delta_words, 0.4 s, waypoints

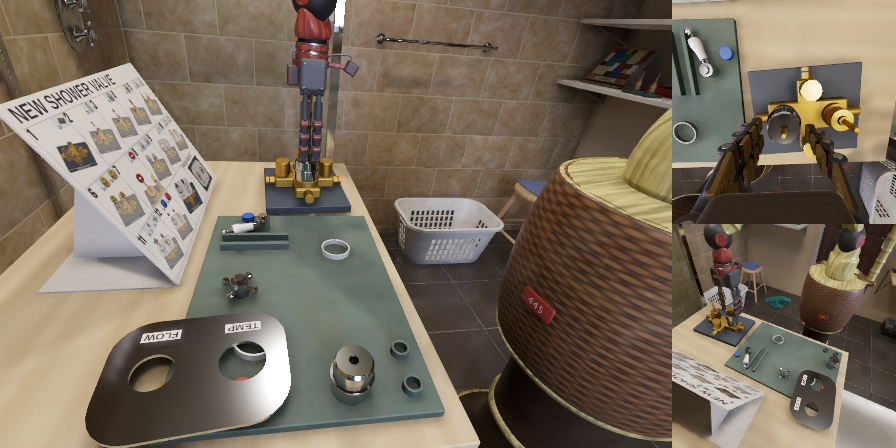R -43 239 726, 0 100 0, -16 0 99, 61. Camera 372, 4 51 86, 100 -8 0

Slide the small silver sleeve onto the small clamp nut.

R right 9 up 34 near 51 ccw 1
